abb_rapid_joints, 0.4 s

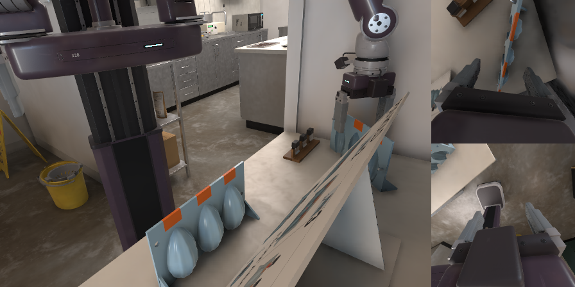R joints 12 9 23 125 0 23 -12, 331 -247 286, 0 0 -100, 0 -100 0, 94. L joints 37 58 15 78 1 28 -59, 427 462 121, 0 -1 -100, 37 93 0, 94. Torso joints 930. Base. Camera 801 -109 388, -81 40 -44, 47 88 -7
T_ROB_R: MoveAbsJ [12.3,9.0,23.3,124.9,0.1,22.8,-12.4], vmax, fine, tool0;
T_ROB_R: g_MoveTo 94.0;
T_ROB_L: MoveAbsJ [36.9,58.4,15.3,78.2,0.9,28.1,-59.2], vmax, fine, tool0;
T_ROB_L: g_MoveTo 94.0;
Set_torso [930.0];
Set_base [0.0,0.0,0.0];

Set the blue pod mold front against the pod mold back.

T_ROB_R: MoveAbsJ [12.3,9.0,23.3,124.8,0.1,22.8,-12.4], vmax, fine, tool0;
T_ROB_L: MoveAbsJ [37.4,58.2,15.4,78.3,0.5,27.9,-59.5], vmax, fine, tool0;
Set_base [0.1,0.0,0.0];
